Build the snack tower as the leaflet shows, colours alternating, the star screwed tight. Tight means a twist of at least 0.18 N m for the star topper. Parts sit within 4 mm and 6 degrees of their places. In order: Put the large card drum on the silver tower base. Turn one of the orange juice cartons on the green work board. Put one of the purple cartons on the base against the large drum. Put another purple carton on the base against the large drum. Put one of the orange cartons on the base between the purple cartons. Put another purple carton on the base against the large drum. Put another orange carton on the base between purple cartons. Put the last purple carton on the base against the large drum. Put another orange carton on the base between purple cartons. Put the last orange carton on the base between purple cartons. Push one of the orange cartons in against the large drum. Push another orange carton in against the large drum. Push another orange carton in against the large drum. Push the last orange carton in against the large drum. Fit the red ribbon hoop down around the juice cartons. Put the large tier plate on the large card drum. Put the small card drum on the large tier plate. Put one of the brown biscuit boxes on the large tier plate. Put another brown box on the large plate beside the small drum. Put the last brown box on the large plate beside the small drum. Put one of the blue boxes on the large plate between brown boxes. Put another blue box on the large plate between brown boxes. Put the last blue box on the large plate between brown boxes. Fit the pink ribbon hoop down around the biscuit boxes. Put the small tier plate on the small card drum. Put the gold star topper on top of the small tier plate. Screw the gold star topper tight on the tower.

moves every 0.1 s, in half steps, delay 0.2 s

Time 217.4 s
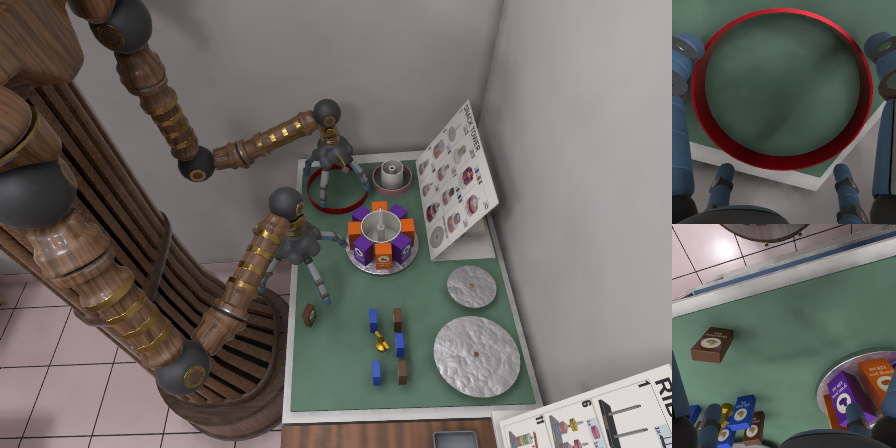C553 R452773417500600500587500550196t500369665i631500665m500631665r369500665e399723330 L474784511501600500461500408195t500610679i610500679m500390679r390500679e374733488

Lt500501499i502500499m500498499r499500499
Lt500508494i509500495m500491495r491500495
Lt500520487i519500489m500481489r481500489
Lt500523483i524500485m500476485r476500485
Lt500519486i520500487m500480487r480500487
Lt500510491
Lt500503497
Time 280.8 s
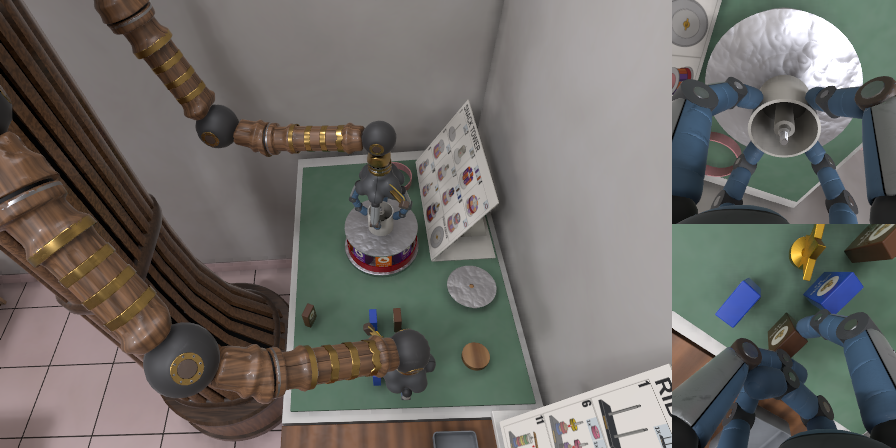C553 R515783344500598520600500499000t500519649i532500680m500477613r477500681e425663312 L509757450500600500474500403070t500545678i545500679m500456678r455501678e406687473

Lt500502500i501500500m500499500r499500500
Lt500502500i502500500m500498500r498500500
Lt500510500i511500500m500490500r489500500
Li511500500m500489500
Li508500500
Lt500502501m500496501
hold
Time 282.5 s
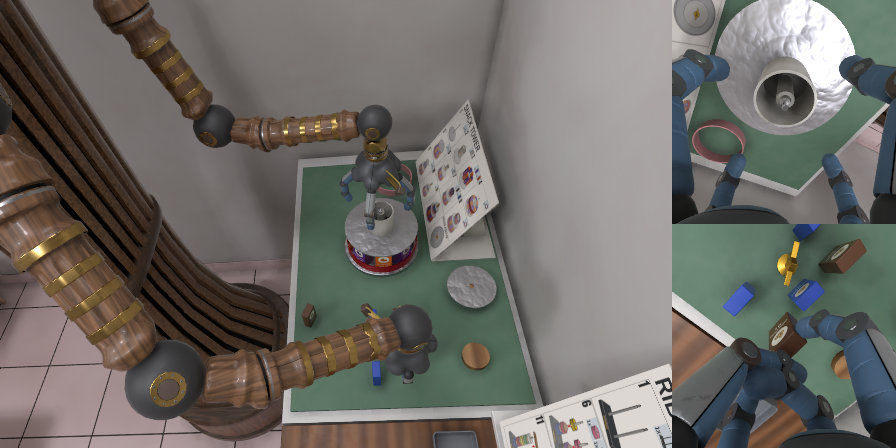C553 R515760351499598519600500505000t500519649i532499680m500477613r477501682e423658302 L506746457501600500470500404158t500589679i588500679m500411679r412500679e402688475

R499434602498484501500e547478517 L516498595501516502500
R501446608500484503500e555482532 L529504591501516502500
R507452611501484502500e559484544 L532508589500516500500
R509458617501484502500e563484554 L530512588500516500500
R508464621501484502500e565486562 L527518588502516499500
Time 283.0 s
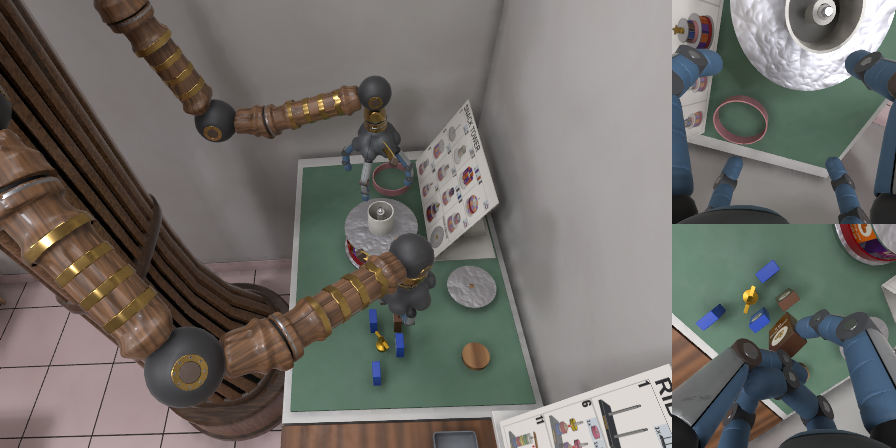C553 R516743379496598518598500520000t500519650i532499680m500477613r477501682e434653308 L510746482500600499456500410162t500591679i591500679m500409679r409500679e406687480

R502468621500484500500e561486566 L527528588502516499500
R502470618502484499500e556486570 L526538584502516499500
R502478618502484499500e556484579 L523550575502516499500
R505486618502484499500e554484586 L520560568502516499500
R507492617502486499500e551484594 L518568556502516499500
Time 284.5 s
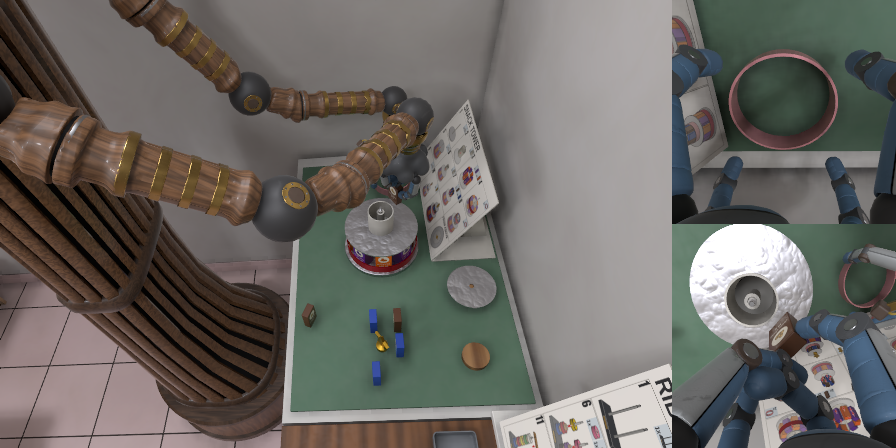C553 R520736455489598516586501550000t500519649i532499680m500477613r477501682e463642364 L522783517500600500429500429162t500591679i591500679m500409679r409500679e426678492

hold
hold
hold
R496498495
R496498493 L496496495
hold
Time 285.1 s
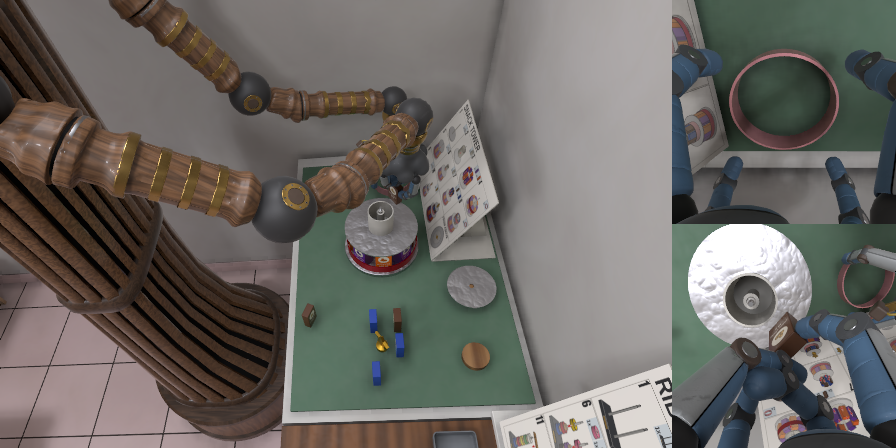C553 R520736455490598517586500550000t500518650i532499680m500476612r477501682e463643364 L522783518500600500430500429162t500591679i591500679m500409679r409500679e426678492

hold
hold
R498510494
R498526489502502499500
R498548491503504500500
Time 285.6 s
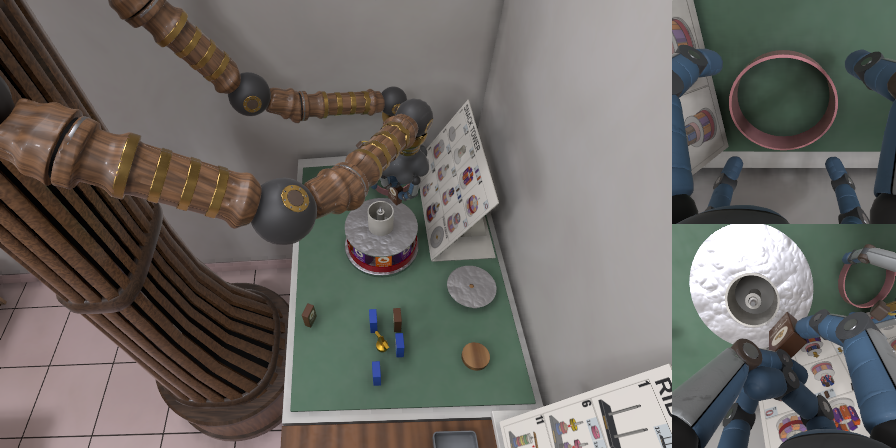C553 R520737455490598517586500550000t500519649i532499680m500477612r477501682e463643364 L522783517500600500430500429162t500591679i591500679m500409679r409500679e426678492

R499562496503506500500
R495564497
R493556495e490512528
R496538495e496504522
R495522497
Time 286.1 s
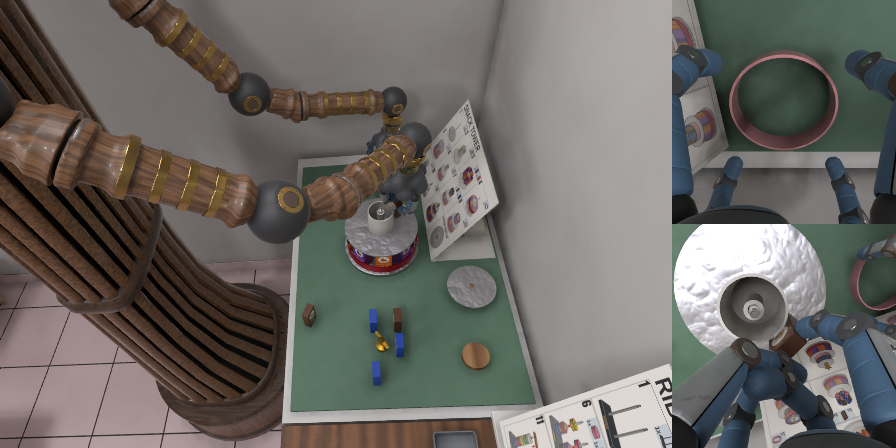C553 R520753453490598518588500547000t500519649i532499680m500477612r477501682e459648369 L522783517500600500430500429162t500591679i591500679m500409679r409500679e426678492

R495512497
R497506497
R497504497t500509489i497501499r504498497
Ri496502498
Rt500509489i493503497r505497496
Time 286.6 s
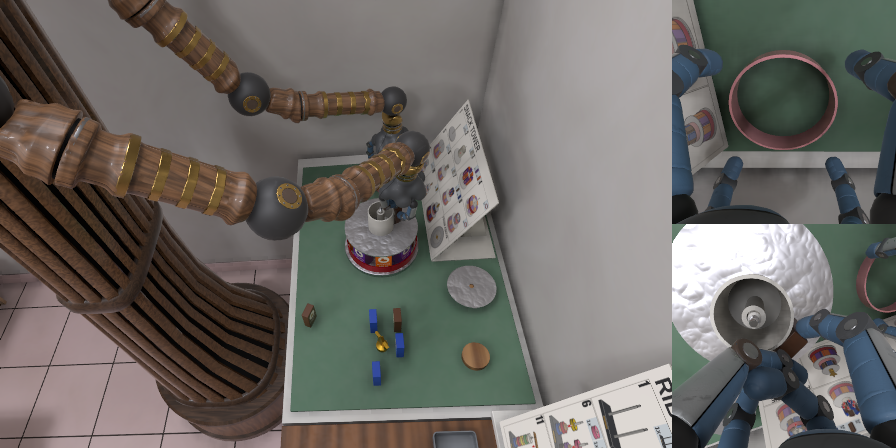C553 R520757453490598519588500547000t500519650i533499680m500477612r477501681e459649370 L522783517500600500430500429162t500591679i591500679m500409679r409500679e426678492

Rt500509489i489503495r507497495
Ri495502497r496498499
Ri498500498r493500500
Rt500509488i503497499r492503500
Ri509495502r491505502
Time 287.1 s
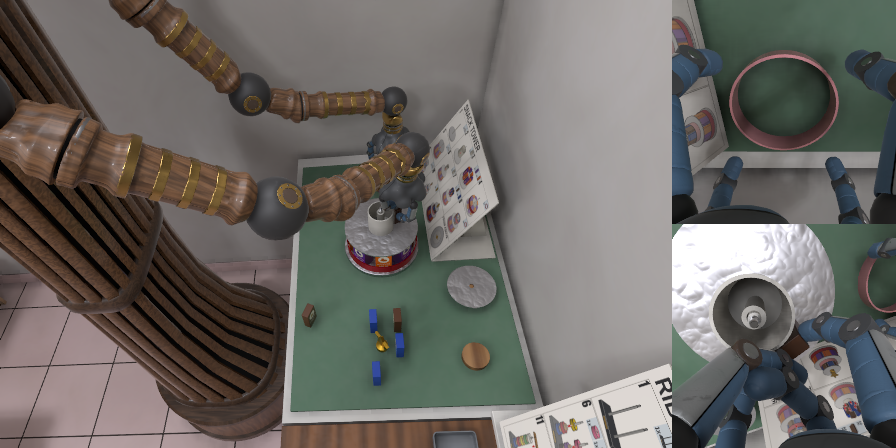C553 R520757453490598518588500547000t500519649i530503678m500477612r474497679e459649370 L522783517500600500430500429162t500591679i591500679m500409679r409500679e426678492

Rt500509488r497503502
Rt500509489i504499502r501500501
Ri499502500r504499499
Rt500509490i498502500r504499499
Rt500509490
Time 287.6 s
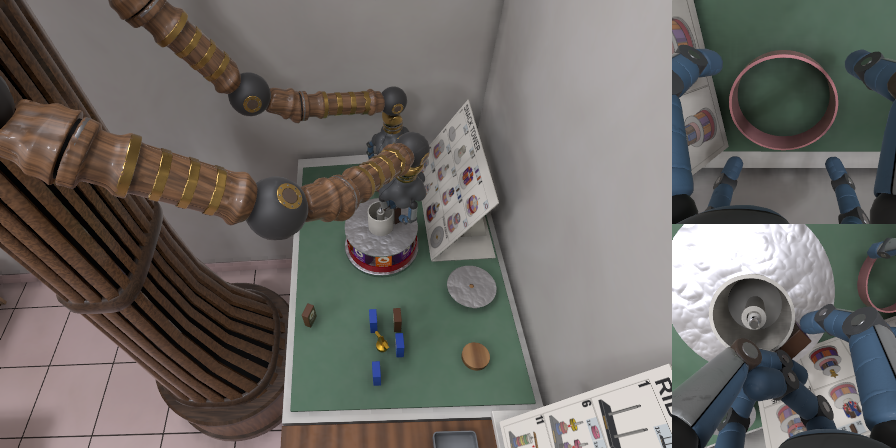C553 R520757453490598518588500547000t500519650i538499680m500476612r469501680e458649370 L522783517500600500430500429162t500591679i591500679m500409679r409500679e426678492

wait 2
Rt500509488
Rt500509488
hold
R496494498
R497486497t500509489
R502472490t500509490
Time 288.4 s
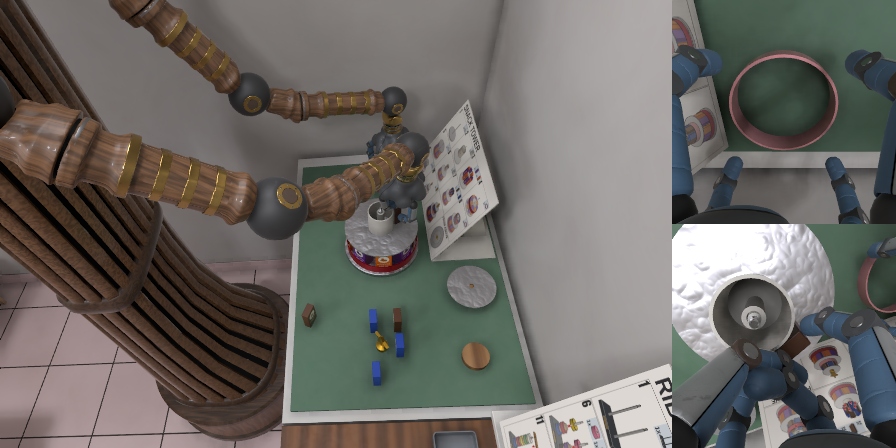C553 R520757454490598518588500547000t500519649i537500680m500476612r472500680e459649370 L522783517500600500430500429162t500591679i591500679m500409679r409500679e426678492

R509462476499502498500
R522466446494506500500r499500500
R534478414490510501500e513482470
R537490396487514501500t500509488i501500499r499500499e511482464
R530496389483518499500t500509488e505488461
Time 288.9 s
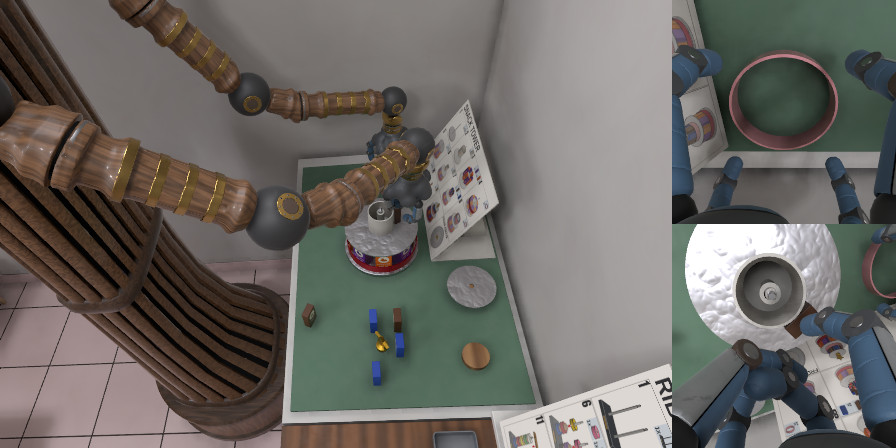C553 R525750442492599515590501543000t500519650i536500680m500477612r471500680e460647361 L522783517500600500430500429162t500591679i591500679m500409679r409500679e426678492

R515498386482520497500e498496452
R499498387482520497500e491500441
R478502389482520497500t500509489e482506434
R459508392480520496500t500509490e472514429
R449518396480520496500t500509490e463520434
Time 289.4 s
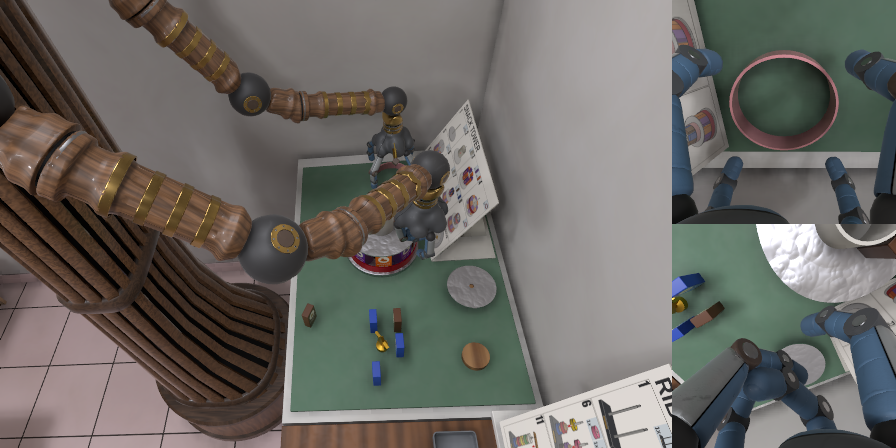C553 R528750411496600500597504525000t500519650i537500679m500476612r471500679e458647343 L522783517500600500430500429162t500591679i591500679m500409679r409500679e426678492

R448530402482520495500e463522445
R453550416483518496500e465524467
R460568434483516496500t500509488e472528493
R476570460486514496500t500509487e483526517
R487562482492510497500t500509488e494520532
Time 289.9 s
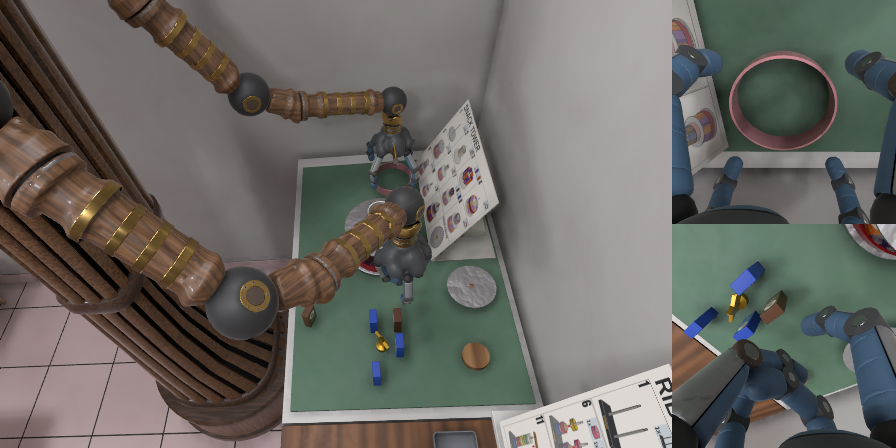C553 R516761386499599485600502507000t500519650i537500679m500477612r471500679e447654328 L522783517500600500430500429162t500591679i591500679m500409679r409500679e426678492

R492544494495506497500e501512531
R496524498496502498500
R497508497t500509490
Rt500509490
R497498500
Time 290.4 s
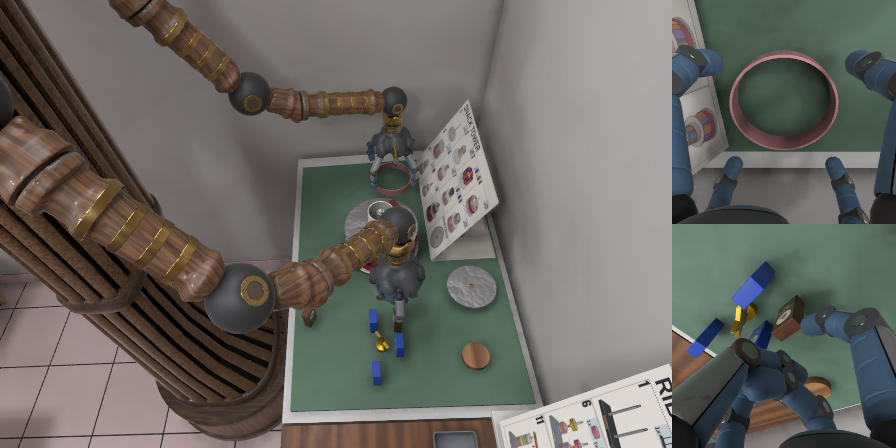C553 R515772383500598480600500502000t500519650i537500679m500476611r471500679e446657333 L522783517500600500430500429162t500591679i591500679m500409679r409500679e426678492

hold
Rt500509488
hold
R498498501t500509488
R497498503
Rt500509489
Rt500509490
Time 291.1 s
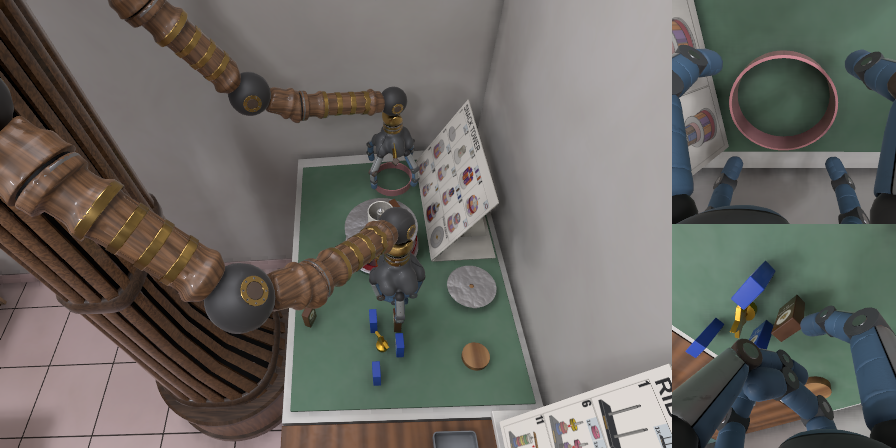C553 R515772383500598480600500502000t500519649i537500679m500476612r471500679e446657333 L522783517500600500430500429162t500591679i591500679m500409679r409500679e426678492

Rt500509490
hold
Ri492500500r492500500
Rt500509488
hold
Rt500509488
hold
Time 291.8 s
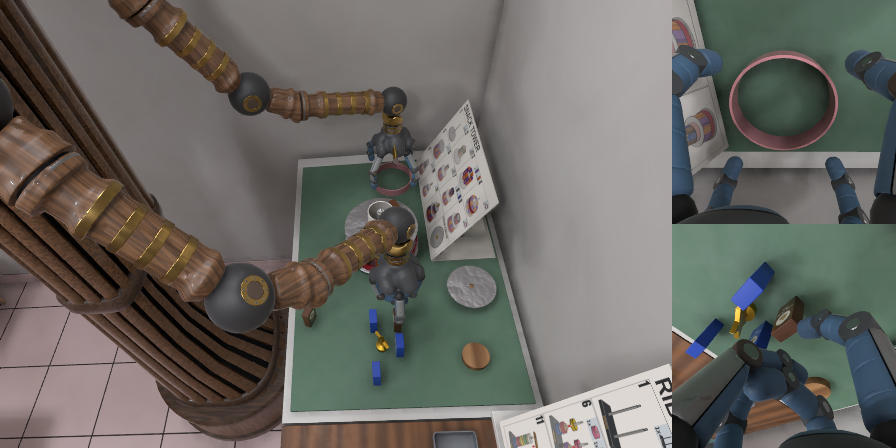C553 R515772384500598480600500502000t500519649i531500679m500477612r464500679e446657333 L522783517500600500430500429162t500591679i591500679m500409679r409500679e426678492

Rt500509489
Rt500509490
Rt500509490
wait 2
Rt500509488
Rt500509487
Rt500509488
R499504498
R499516498500502500500t500509490
R500530500t500509490
R500540500t500509490
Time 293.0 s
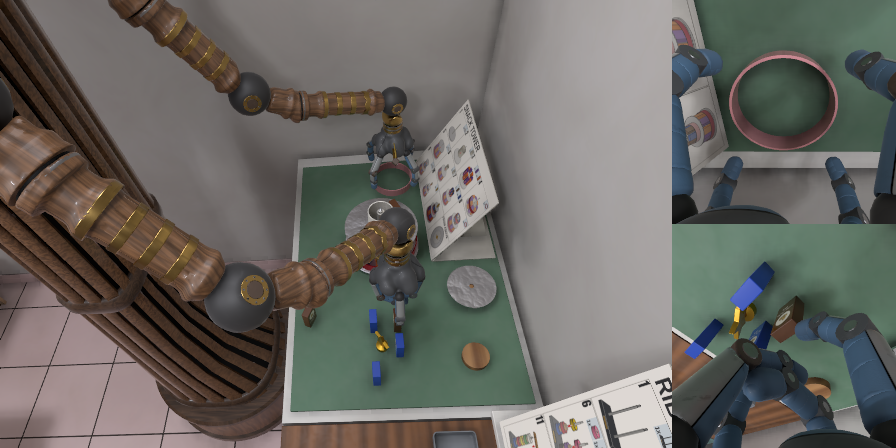C553 R515774383500598480600500501000t500519650i530500679m500476611r463500679e446658334 L522783517500600500430500429162t500591679i591500679m500409679r409500679e426678492

R499538498
R497528500500500497500
R497516500t500509488
R496508498t500509487
R497504500t500509488
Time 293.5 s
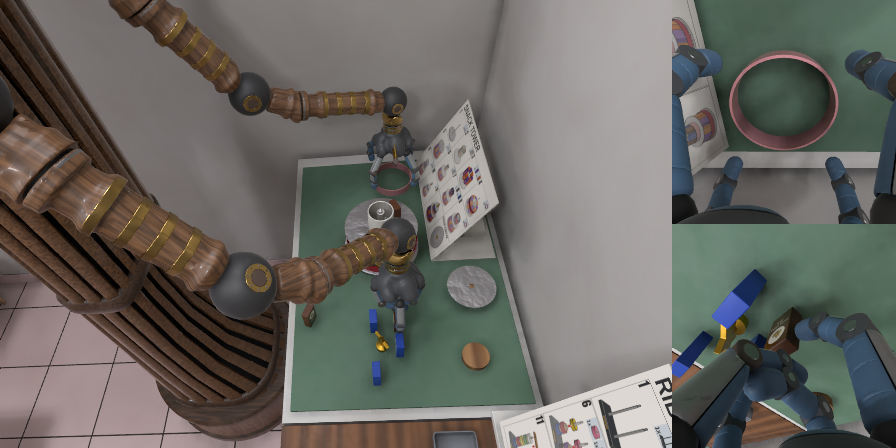C553 R515783384500598480600500501000t500519650i530500679m500477612r463500679e445660340 L522783517500600500430500429162t500591679i591500679m500409679r409500679e426678492

hold
Rt500509490
Rt500509490
Rt500509490
hold
R496498498
Rt500509488
R496498498
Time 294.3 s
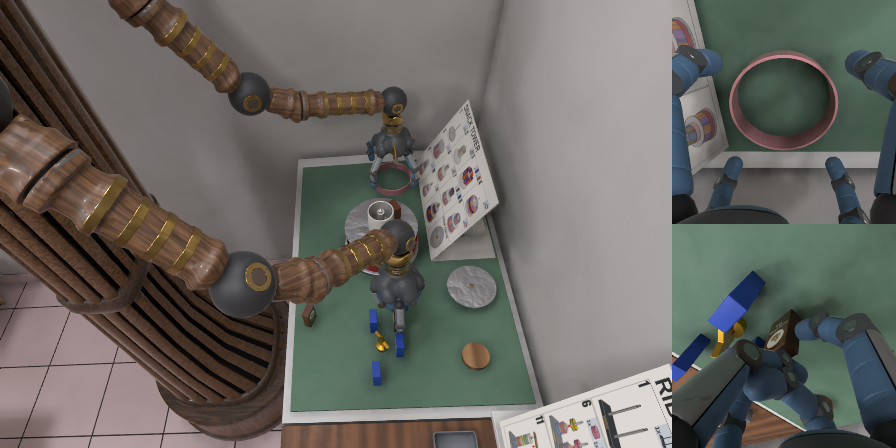C553 R515784384501598480600500501000t500519650i530500679m500477612r463500679e445660341 L522783517500600500430500429162t500591679i591500679m500409679r409500679e426678492

Rt500509488
hold
Rt500509489
Rt500509490i493500500r507500500
hold
Ri493500500
Ri493500500r504499500
Rt500509488i492500500r507499499
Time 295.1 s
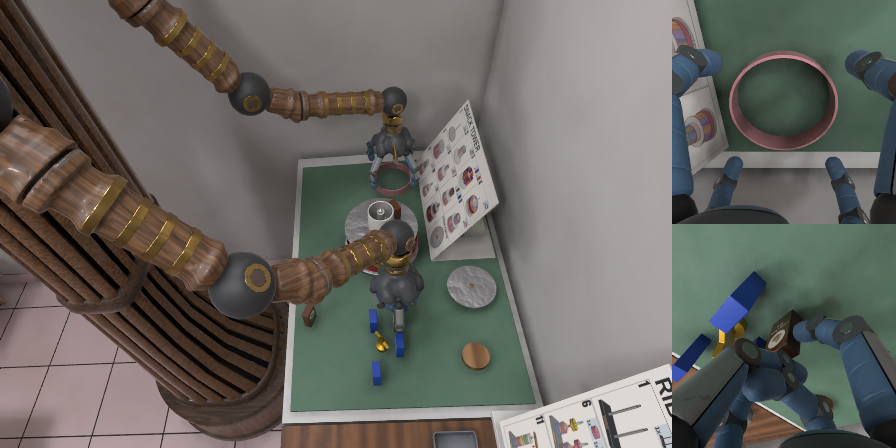C553 R515784383501598480600500501000t500519650i525500679m500477611r467500679e445661341 L522783517500600500430500429162t500591679i591500679m500409679r409500679e426678492

Rt500509488r510499498
Ri490499497r513499495
Ri487499494r516499493
Rt500509489i486500493 L499498498
Rt500509490r515501493
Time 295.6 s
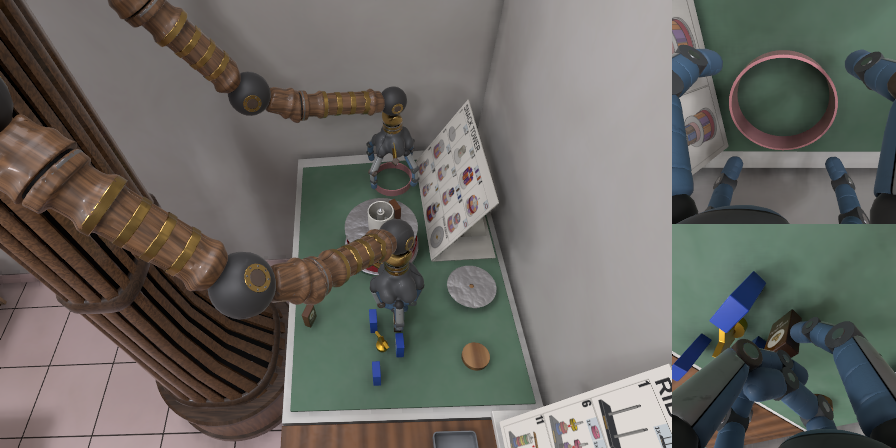C553 R515783384501598480600500501000t500519649i523500682m500476611r467499681e445660340 L522783517500600500430500429162t500591679i591500679m500409679r409500679e426678492

hold
hold
R496494498
R496486498
R497466503e511488488
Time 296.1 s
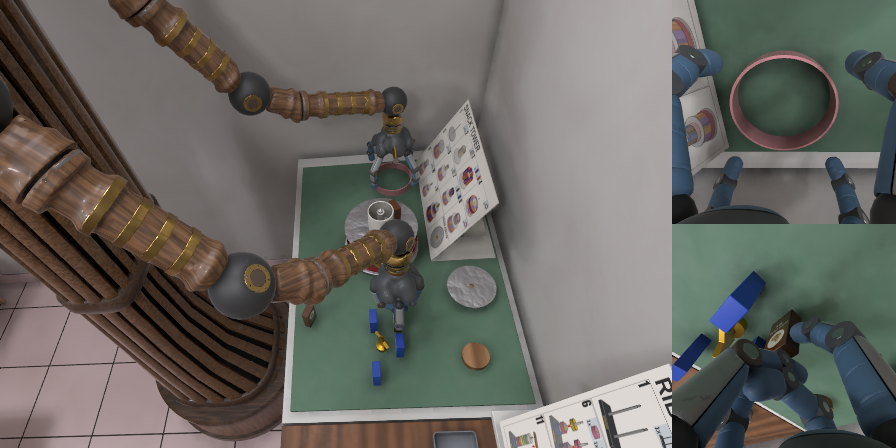C553 R515783384501598480600500501000t500519650i523500681m500477612r468500680e445661340 L522783517500600500430500429162t500591679i591500679m500409679r409500679e426678492

R495444510500496500500e511480477
R494420527503474503500e514474467
R488406547507448505500e522464465
R487408562505434503500e530458474
R487418570505428503500e536456490
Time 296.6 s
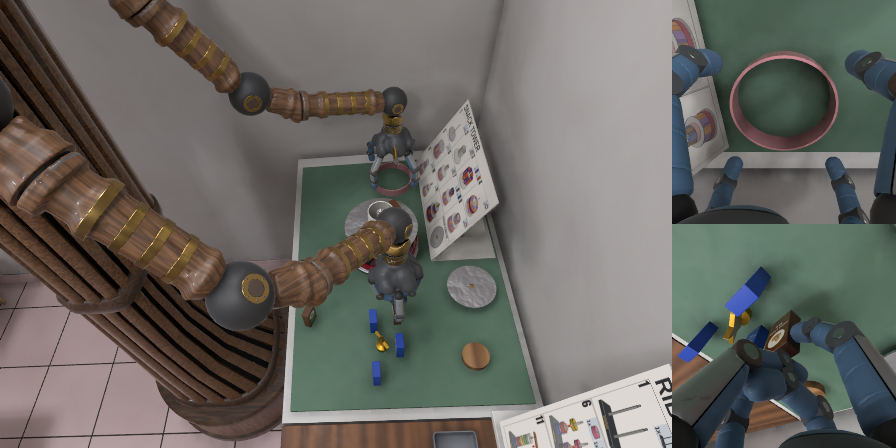C553 R514769388503598482599500515000t500519651i524500681m500477611r468500680e447655330 L522783517500600500430500429162t500591679i591500679m500409679r409500679e426678492

R487430576504426505500e538456504
R488434580501426502500e540456513
R486440584502426499500e541458520
R486446584502426499500e541458525
R483452584500430497500e540458534
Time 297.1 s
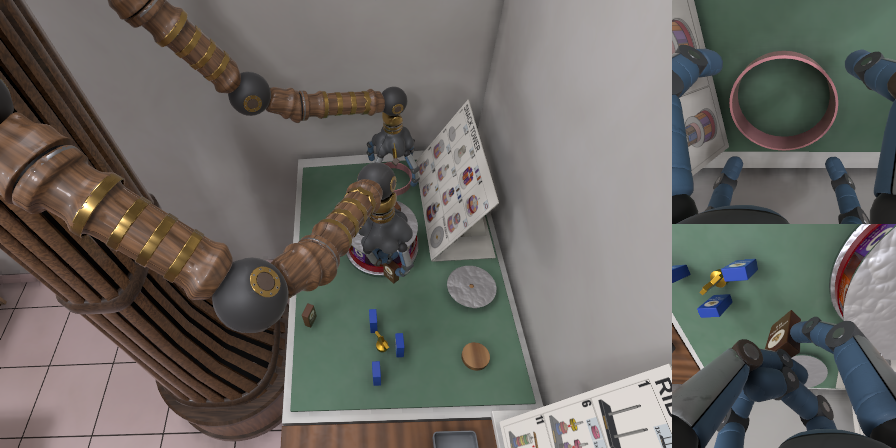C553 R511748409512599490567500575000t500519650i524500681m500477612r468500680e456643329 L522783517500600500430500429162t500591679i591500679m500409679r409500679e426678492

R483458584499434496500e538460541
R485468577499444496500
R487478567499456496500
R491486548499472498500
R494492527500484500500
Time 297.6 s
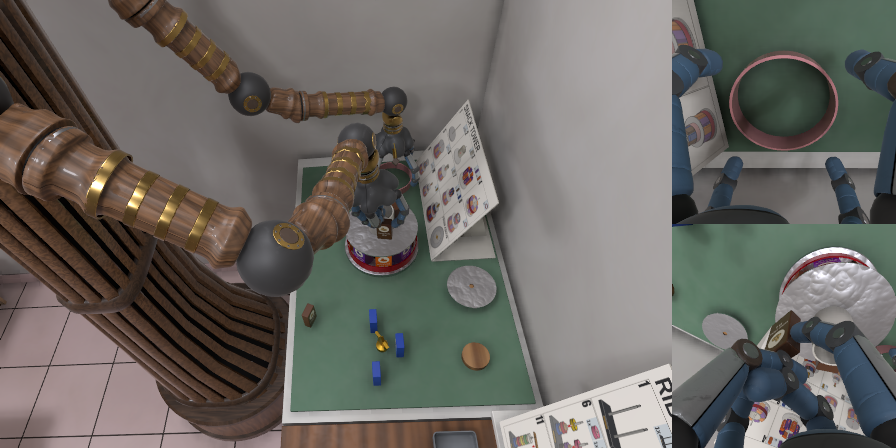C553 R508738431519598498511500599000t500519651i524500681m500476611r468500680e465634339 L522783517500600500430500429162t500591679i591500679m500409679r409500679e426678492

R498496510502492499500
hold
hold
hold
hold
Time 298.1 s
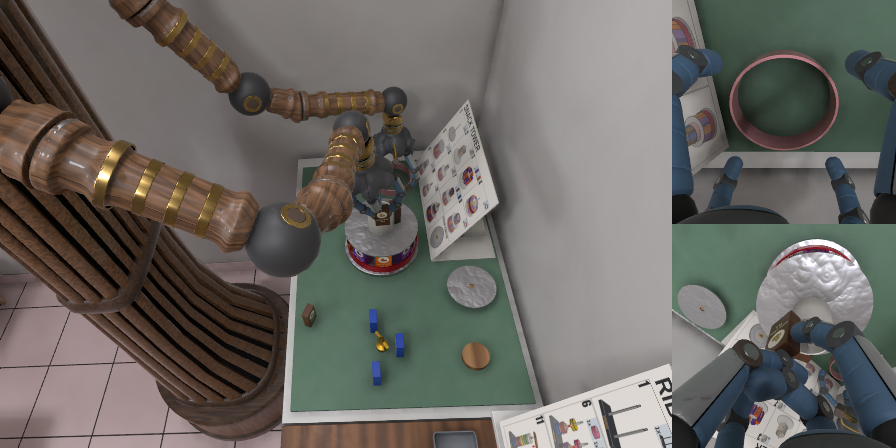C553 R507736437520598500500500600000t500519650i524500681m500477611r468500680e466633342 L522783517500600500430500429162t500591679i591500679m500409679r409500679e426678492

R495510497
R492526494501502502500
R495546494504502502500e491522508
R499562498504502502500e488528516
R498564501503502500500e486532523
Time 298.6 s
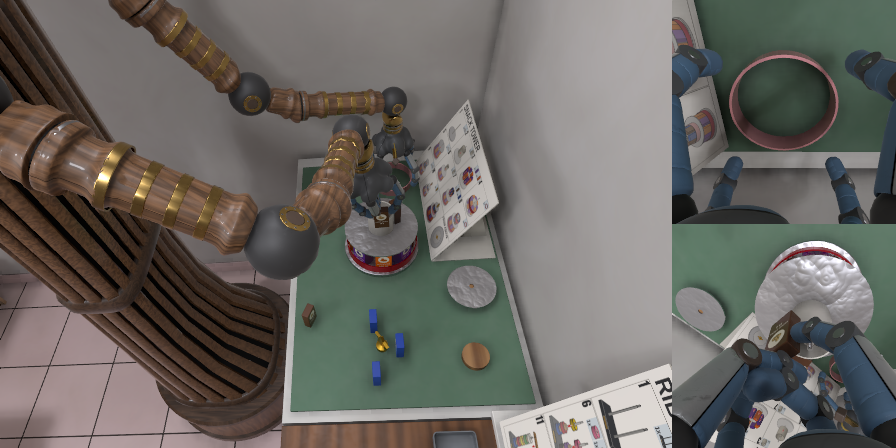C553 R506741437519598501501499600000t500519651i524500681m500476611r468500680e465636342 L522783517500600500430500429162t500591679i591500679m500409679r409500679e426678492

R495554504
R497540503
R497526500
R496514498
R496504498
